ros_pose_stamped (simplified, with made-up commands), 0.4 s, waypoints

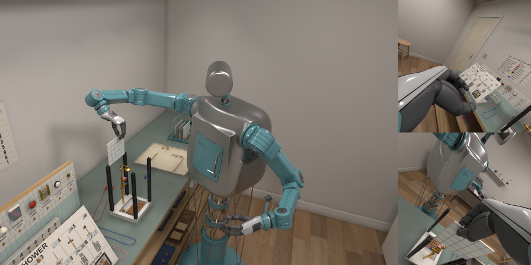R 416 -328 422, -6 9 -99, -46 88 11, 0, tips 15 39 124, 22 52 125, 4 54 125. L 268 315 281, 36 -89 -26, -93 -38 0, 31, tips 15 -23 125, 21 -70 125, 4 -70 125. Base. Camera 935 902 1125, -57 -68 -46, -78 62 6
right_pose: {position: {x: 0.4161, y: -0.3280, z: 0.4221}, orientation: {x: 0.239, y: -0.969, z: -0.052, w: 0.018}}
right_gripper: {position: 0.0000}
right_thumb: {thumb_x: 0.0151, thumb_y: 0.0393, thumb_z: 0.1244}
right_index: {index_x: 0.0221, index_y: 0.0525, index_z: 0.1253}
right_middle: {middle_x: 0.0041, middle_y: 0.0542, middle_z: 0.1252}
left_pose: {position: {x: 0.2680, y: 0.3151, z: 0.2812}, orientation: {x: 0.658, y: -0.443, z: 0.505, w: 0.340}}
left_gripper: {position: 0.0313}
left_thumb: {thumb_x: 0.0154, thumb_y: -0.0233, thumb_z: 0.1247}
left_index: {index_x: 0.0209, index_y: -0.0697, index_z: 0.1252}
left_middle: {middle_x: 0.0043, middle_y: -0.0695, middle_z: 0.1252}
base: {forward: 0.0000, left: 0.0000, turn_left: 0.000}

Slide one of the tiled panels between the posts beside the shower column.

right_pose: {position: {x: 0.4180, y: -0.3278, z: 0.4270}, orientation: {x: 0.240, y: -0.969, z: -0.055, w: -0.001}}
right_thumb: {thumb_x: 0.0171, thumb_y: 0.0543, thumb_z: 0.1184}
right_index: {index_x: 0.0203, index_y: 0.0431, index_z: 0.1214}
right_middle: {middle_x: 0.0044, middle_y: 0.0493, middle_z: 0.1232}
left_gripper: {position: 0.0311}
left_thumb: {thumb_x: 0.0156, thumb_y: -0.0233, thumb_z: 0.1247}
left_middle: {middle_x: 0.0043, middle_y: -0.0693, middle_z: 0.1248}
base: {forward: -0.0001, left: -0.0001, turn_left: 0.000}
